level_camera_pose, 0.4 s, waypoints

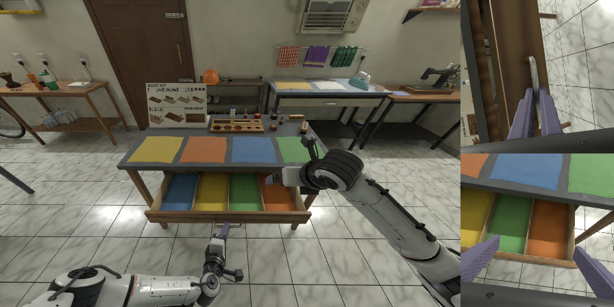R 201 421 347, 0 83 56, 100 0 0, 128. L -15 695 315, 20 43 88, 0 90 -44, 10. Base. Head 0 40. Camera 1378, 0 64 76, 100 0 0
R550605337500583556600500500128 L496674329520543588500590456010 B500500500 E500500

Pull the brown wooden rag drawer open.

L496673328519543588500590456000 B471500500
